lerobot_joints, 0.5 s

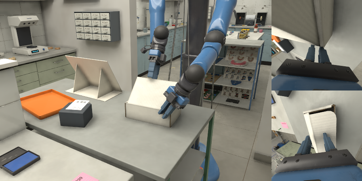R joints -27 10 110 -12 -96 -68, 535 -38 190, 46 0 -89, -89 -1 -46, 44. L joints -2 39 41 33 -72 -23, 679 80 74, 15 -52 -84, 33 83 -46, 17. Torso joints 843. Base. Camera 1535 413 526, -82 -45 -35, -47 88 -2
{"right_j1.pos": -26.8, "right_j2.pos": 10.4, "right_j3.pos": 110.3, "right_j4.pos": -12.0, "right_j5.pos": -95.6, "right_j6.pos": -67.6, "right_grip.pos": 47, "left_j1.pos": -2.0, "left_j2.pos": 39.5, "left_j3.pos": 40.9, "left_j4.pos": 32.9, "left_j5.pos": -72.2, "left_j6.pos": -23.2, "left_grip.pos": 18, "t1.pos": 843.3, "forward.pos": 0.0, "left.pos": 0.0, "turn_left.pos": 0.0}

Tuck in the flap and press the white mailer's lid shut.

{"right_j1.pos": -26.0, "right_j2.pos": 9.6, "right_j3.pos": 104.7, "right_j4.pos": -11.4, "right_j5.pos": -89.5, "right_j6.pos": -66.6, "right_grip.pos": 47, "left_j1.pos": -2.0, "left_j2.pos": 39.9, "left_j3.pos": 39.7, "left_j4.pos": 33.0, "left_j5.pos": -71.7, "left_j6.pos": -23.5, "left_grip.pos": 18, "t1.pos": 843.1, "forward.pos": 0.1, "left.pos": 0.0, "turn_left.pos": 0.0}
